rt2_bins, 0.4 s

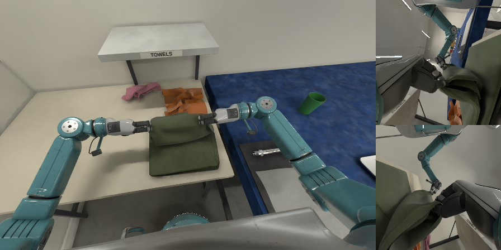R 473 -117 143, 42 68 -61, -39 74 55, 0, tips 17 42 123, 21 56 125, 5 56 125. L 471 98 142, 43 -66 -61, 37 75 -55, 0, tips 17 -42 123, 21 -54 125, 4 -49 123. Base. Head -8 52. Camera 143 -11 556, 61 -8 -79, -14 -99 0

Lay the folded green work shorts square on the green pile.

0 111 127 115 127 128 128 255 128 128 128 128 128 128 128 128 128 111 127 115 128 128 128 255 128 128 128 128 128 128 128 128 128 128 128 128 128 128
